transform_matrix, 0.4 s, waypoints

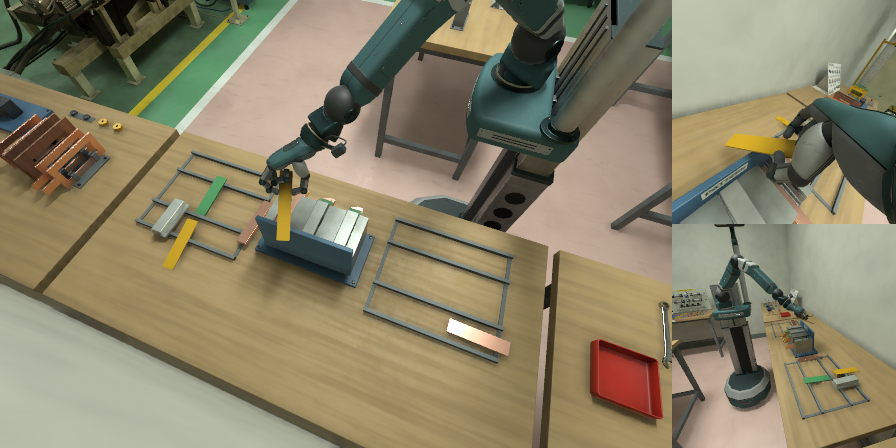R 486 572 227, -7 43 -90, 90 41 13, 15, tips 17 26 107, 17 66 108, 6 45 63. Base. Camera 208 923 842, 20 -46 -87, -92 -38 -1
matrix: -0.425 0.902 -0.071 0.486 0.802 0.412 0.432 0.572 0.419 0.127 -0.899 0.227; gripper: 0.015; thumb: 0.017 0.026 0.107; index: 0.017 0.066 0.108; middle: 0.006 0.045 0.063
base: 0.000 0.000 0.000

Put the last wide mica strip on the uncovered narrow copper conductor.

matrix: -0.424 0.903 -0.073 0.487 0.802 0.412 0.432 0.572 0.420 0.125 -0.899 0.227; gripper: 0.000; thumb: 0.017 0.029 0.105; index: 0.018 0.061 0.106
base: -0.012 0.000 -0.001
